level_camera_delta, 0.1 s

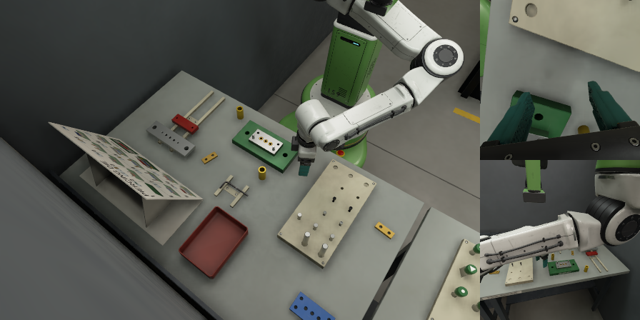R 148 918 561, 0 100 0, -13 0 -99, 74. Base. Camera 993, -5 85 53, 100 6 0

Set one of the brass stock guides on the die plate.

R540500463500481500500 B500500500
